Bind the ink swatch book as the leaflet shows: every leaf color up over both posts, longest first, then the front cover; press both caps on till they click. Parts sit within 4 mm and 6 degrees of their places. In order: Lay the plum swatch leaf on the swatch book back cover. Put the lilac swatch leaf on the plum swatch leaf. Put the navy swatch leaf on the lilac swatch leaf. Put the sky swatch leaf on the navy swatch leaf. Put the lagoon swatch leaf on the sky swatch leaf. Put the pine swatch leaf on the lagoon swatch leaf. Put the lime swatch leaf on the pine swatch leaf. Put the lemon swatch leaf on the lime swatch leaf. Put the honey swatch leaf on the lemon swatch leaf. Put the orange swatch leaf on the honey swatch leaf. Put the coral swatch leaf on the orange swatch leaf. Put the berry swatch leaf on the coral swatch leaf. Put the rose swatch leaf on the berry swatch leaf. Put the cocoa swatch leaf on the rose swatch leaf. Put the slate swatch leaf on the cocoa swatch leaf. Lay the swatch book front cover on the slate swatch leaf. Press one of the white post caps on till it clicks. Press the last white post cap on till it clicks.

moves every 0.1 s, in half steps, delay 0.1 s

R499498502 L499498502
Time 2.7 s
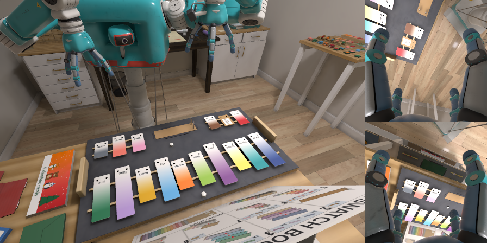C540 R423562389500600500600500493126t500427623i572500623m500572623r428500623e360538410 L524547397500600500400500508126t500573623i573500623m500427623r427500623e567525445

B499500504
B496500513
B492500526
R504494508 L503494509 B488500540
B485501551
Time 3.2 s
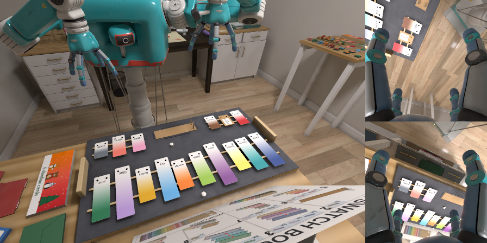C540 R427562391500600500600500498126t500427623i572500623m500572623r428500623e363538409 L527547404500600501400500503126t500573623i573500623m500427623r427500623e568525452

B482502562
B479503573
R502498501 L501498503 B478505582
B477506591
B476507599
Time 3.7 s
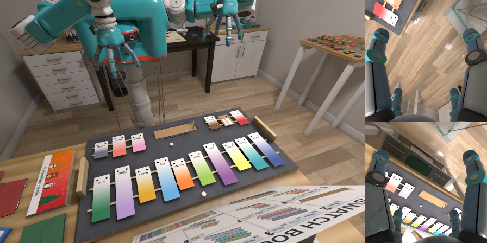C540 R445562404500600500599500517126t500427623i572500623m500572623r428500623e377538409 L540547436500600500401500484126t500573623i573500623m500427623r427500623e572525488

L502496501 B476509603
R499496502 B478511600
B479513594
B481514586
L498498499 B485516576
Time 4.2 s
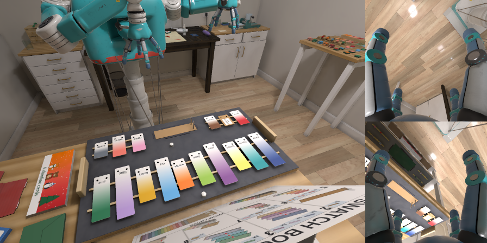C540 R465562421500600500591500541126t500427623i572500623m500572623r428500623e398538410 L549547476500600500408500460126t500573623i573500623m500427623r427500623e566525535

B488518563
B493520546
R499498497 L499498496
B507522513
R497498497 B519522496
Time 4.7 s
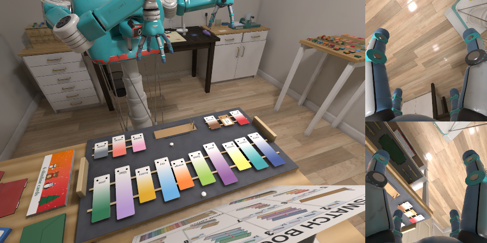C540 R474562431500600500585500553126t500427623i572500623m500572623r428500623e410538411 L550547497500600500415500448126t500573623i573500623m500427623r427500623e558525561

L503498497 B533522474
L504500489 B543520459
R501500490 B552519451
B561517445
B567514443
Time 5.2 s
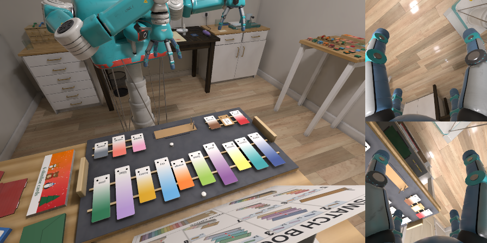C540 R483562414500600500586500552126t500427623i572500623m500572623r428500623e420538397 L561547479500600500414500449126t500573623i573500623m500427623r427500623e567525547

L499498496 B570512441
B570510440
R497496503 B569508441
B563506445
B557504448
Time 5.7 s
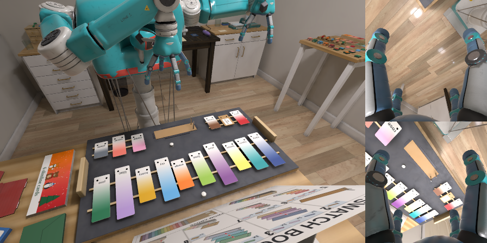C540 R491562378500600500591500542126t500427623i572500623m500572623r428500623e425538369 L575547434500600501409500458126t500573623i573500623m500427623r427500623e588526501

B548502454
B537501463
B525500474
B513499483
R500494508 L497496510
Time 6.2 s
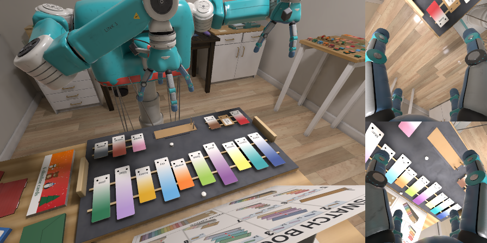C540 R490562356500600500594500533126t500427623i572500623m500572623r428500623e424538351 L579547403500600501405500467126t500573623i573500623m500427623r427500623e600525466

R500496506
hold
hold
hold
L499496502
